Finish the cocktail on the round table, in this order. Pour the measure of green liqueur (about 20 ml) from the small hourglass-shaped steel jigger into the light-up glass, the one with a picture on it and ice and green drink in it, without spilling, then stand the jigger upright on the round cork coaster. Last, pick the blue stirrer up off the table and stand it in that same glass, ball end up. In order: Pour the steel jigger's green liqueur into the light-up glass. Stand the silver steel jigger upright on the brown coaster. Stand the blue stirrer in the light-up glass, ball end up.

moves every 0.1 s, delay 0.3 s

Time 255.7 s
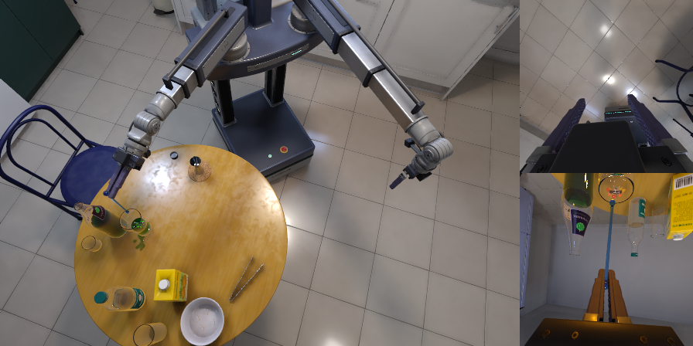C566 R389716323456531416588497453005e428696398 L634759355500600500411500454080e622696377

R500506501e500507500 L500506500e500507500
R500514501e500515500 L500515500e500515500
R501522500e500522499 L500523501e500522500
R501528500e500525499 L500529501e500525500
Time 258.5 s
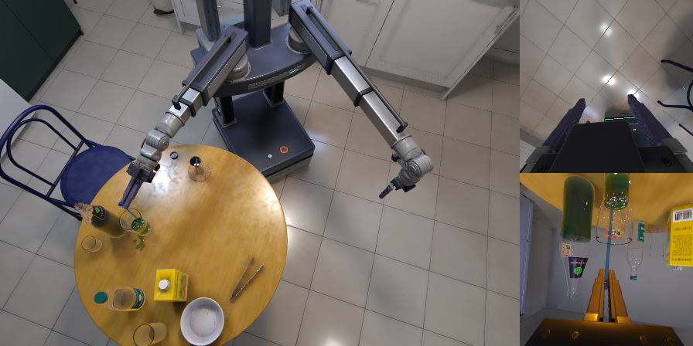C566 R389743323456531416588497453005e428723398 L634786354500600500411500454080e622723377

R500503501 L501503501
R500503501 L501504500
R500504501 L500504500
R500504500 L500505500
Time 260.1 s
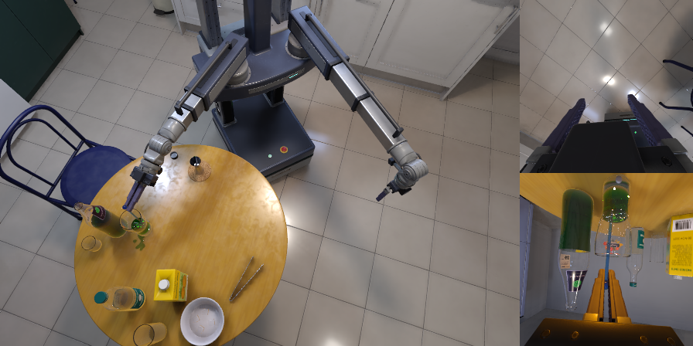C566 R389751323456531416588497453005e428732398 L634794354500600500411500454080e622732377

R501503500 L500504501
R500503501 L500504500
R500503501 L500503500
R500503501 L500503500
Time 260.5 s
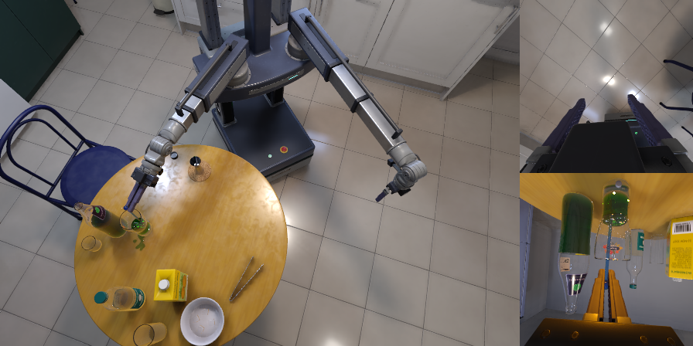C566 R389753323456531416588497453005e428734398 L634796354500600500411500454080e622734377

R500499500 L500499500
hold
R500499500
hold
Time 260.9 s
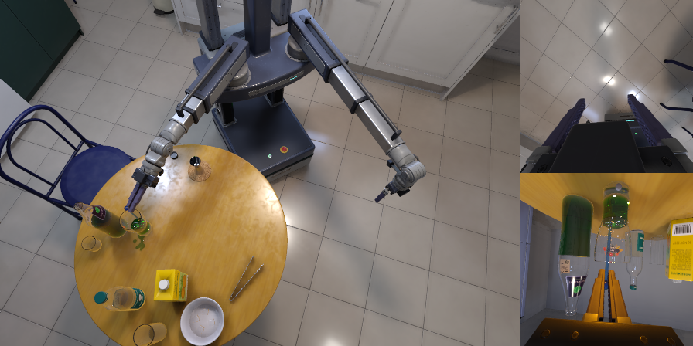C566 R389754323456530415588497453005e428735398 L634798354500600500411500454080e622735377

hold
R500499500500500500540 L501499501
R500499500500500500540
R500499500500500500540
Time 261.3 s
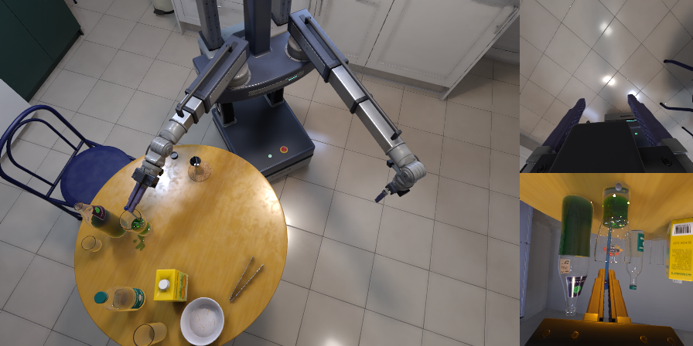C566 R389754323456531415588497453005e428735398 L634797354500600500411500454080e622735377

R501499501500500500540
R501499501500500500534
hold
hold
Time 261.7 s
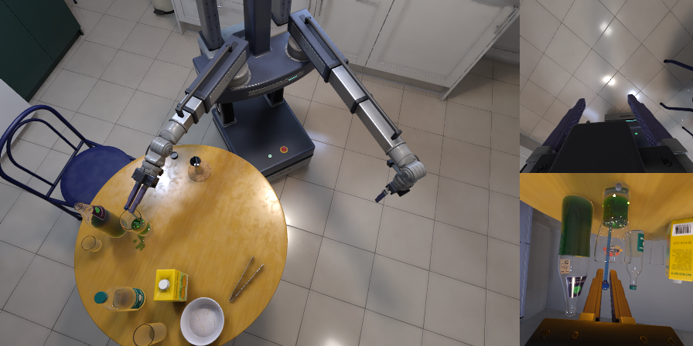C566 R389754323456531415588497453016e428735398 L634798354500600500411500454080e622735377

R500498500
hold
hold
hold
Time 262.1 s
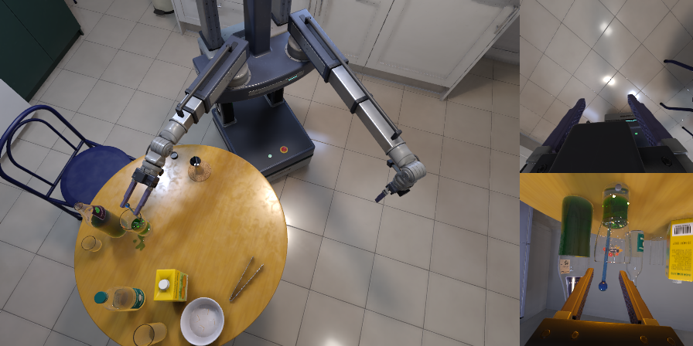C566 R389754323456531416588497453050e428735398 L634797354500600500411500454080e622735377

R500498501 L500498500
R500494501e500495500 L500494500e500495500
R500488501e500489500 L500488500e500489500
R501481500e500482500 L500481501e500482500
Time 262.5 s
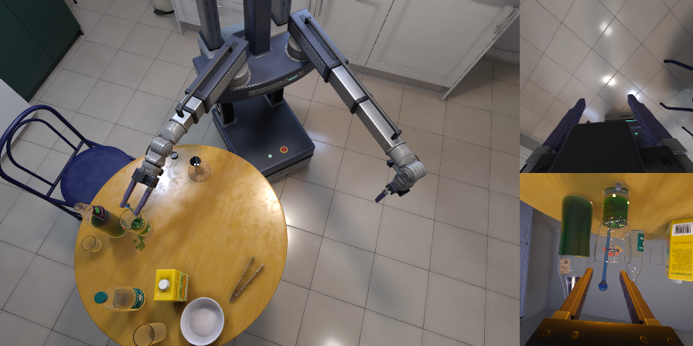C566 R389754323456531415588497453050e428735398 L634797354500600500411500454080e622735377

R501475500e500478500 L500475501e500478500
R501470501e501476501 L500471501e500476500
R500468501e501476502 L500468500e500476500
R500469501e500476501 L501468500e500476500
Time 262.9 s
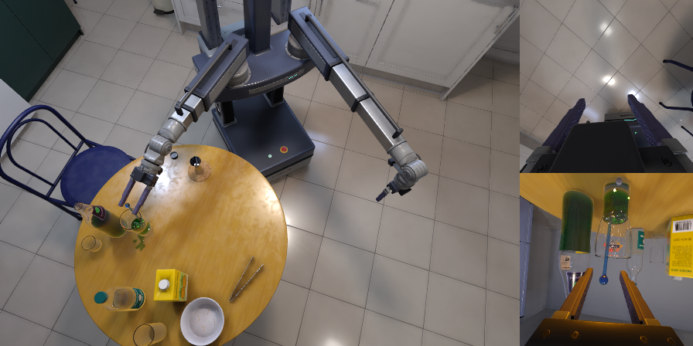C566 R389750323456531416588497453050e428731398 L634794354500600500411500454080e622731377

R500471500e500476500 L501468500e500476500
R500471500e500476500 L501468501e500476500
R500472500e500476500 L500468501e500476500
R501473501e500476500 L500469500e500476500
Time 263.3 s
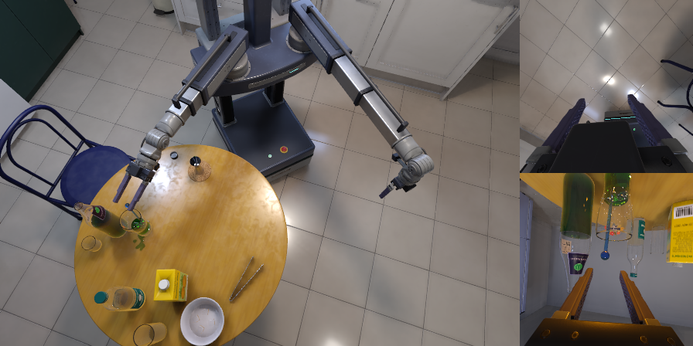C566 R389739323456529415588497453050e428721398 L634784354500600500411500454080e622721377

R501472501e500476501 L500468500e500476500
R501471501e500476500 L500468500e500476500
R500472500e500476500 L500468501e500476500
R500472500e500476500 L500468501e500476500
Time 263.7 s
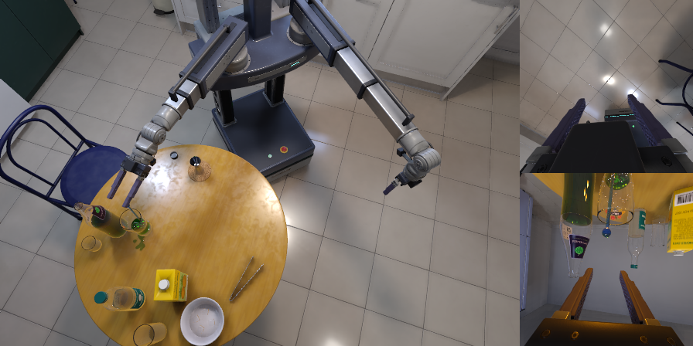C566 R389729323456529415588497453050e428711398 L634774354500600500411500454080e622711377

R500473500e500476500 L500469501e500476500
R500473501e500476500 L501469500e500476500
R500475501e500476500 L501472500e500476500
R501480501e500478499 L501477500e500478500
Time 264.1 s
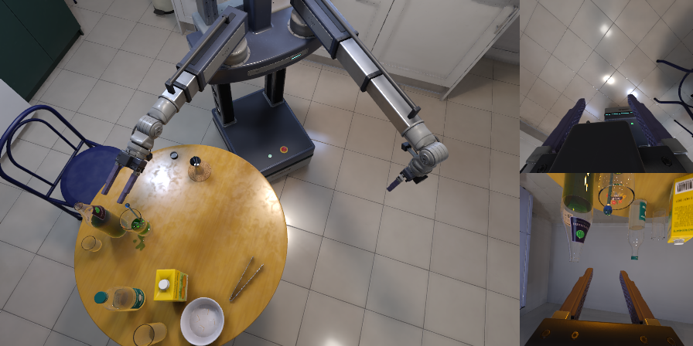C566 R389719323456529415588497453050e428701398 L634764354500600500411500454080e622701377

R501487501e500485499 L500484501e500485500
hold
R500498500
hold
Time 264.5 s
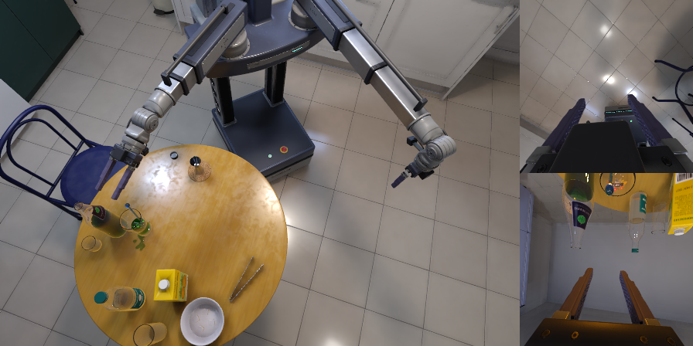C566 R389710323456530415588497453050e428691398 L634754354500600500411500454080e622691377

hold
hold
hold
hold
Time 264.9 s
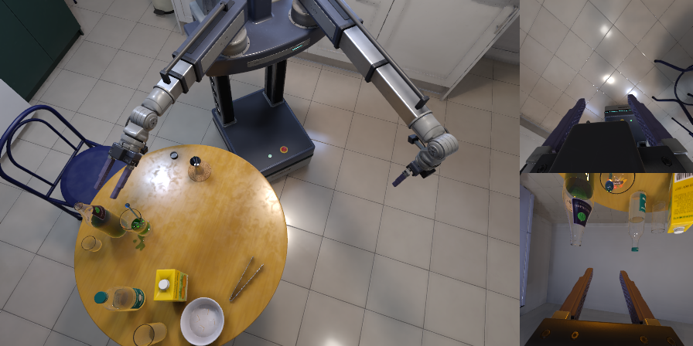C566 R389709323456531416588497453050e428690398 L634752354500600500411500454080e622690377

hold
hold
hold
hold
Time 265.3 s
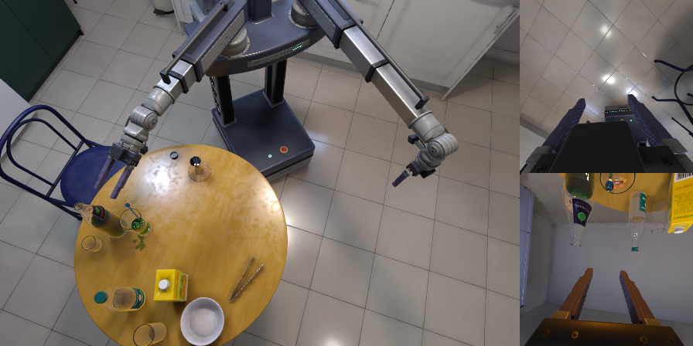C566 R389709323456531416588497453050e428690398 L634752354500600500411500454080e622690377

hold
hold
hold
hold
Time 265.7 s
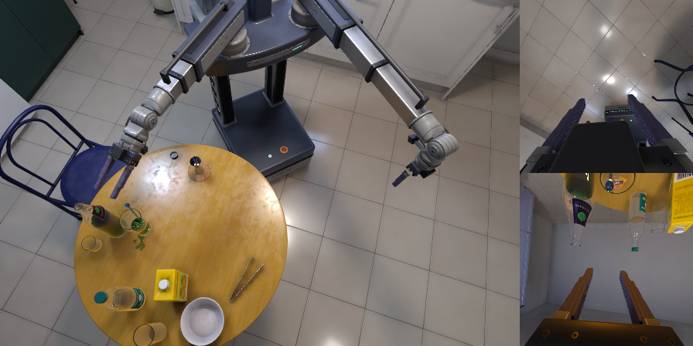C566 R389709323456531416588497453050e428690398 L634752354500600500411500454080e622690377

hold
hold
hold
hold
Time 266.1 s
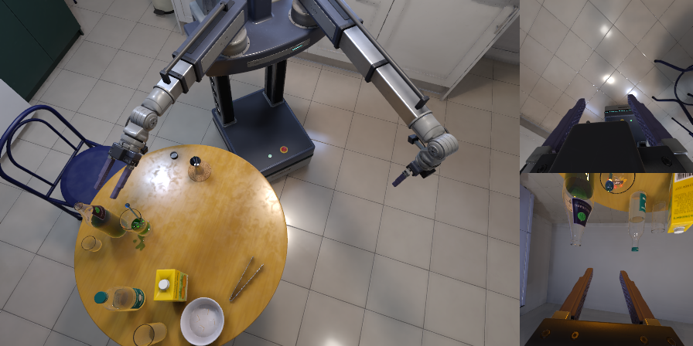C566 R389709323456531416588497453050e428690398 L634752354500600500411500454080e622690377

hold
hold
hold
hold
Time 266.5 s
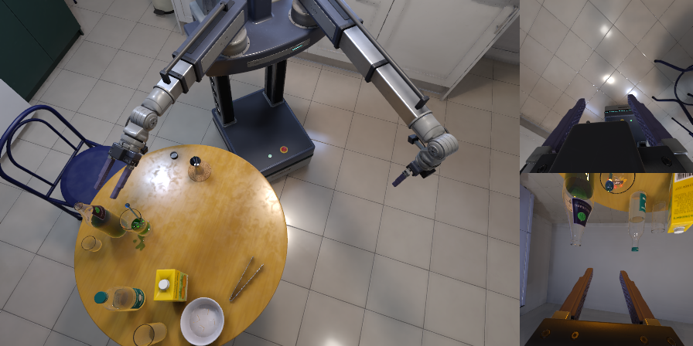C566 R389709323456531416588497453050e428690398 L634752354500600500411500454080e622690377

done
